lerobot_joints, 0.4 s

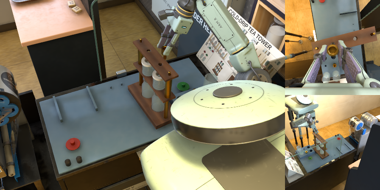R joints 81 114 -50 83 -47 114 -43, 595 -168 373, 11 34 -93, 95 -31 0, 28. Torso joints 621. Base. Camera -127 382 1111, 57 -35 -74, -53 -85 0
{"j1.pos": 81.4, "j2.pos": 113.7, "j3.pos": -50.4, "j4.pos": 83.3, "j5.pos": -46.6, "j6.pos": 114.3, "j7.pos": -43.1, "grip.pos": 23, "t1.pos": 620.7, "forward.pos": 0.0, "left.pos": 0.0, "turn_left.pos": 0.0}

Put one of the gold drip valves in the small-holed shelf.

{"j1.pos": 81.1, "j2.pos": 112.5, "j3.pos": -51.1, "j4.pos": 86.5, "j5.pos": -46.9, "j6.pos": 111.7, "j7.pos": -41.4, "grip.pos": 17, "t1.pos": 620.7, "forward.pos": 0.0, "left.pos": -0.1, "turn_left.pos": 0.0}
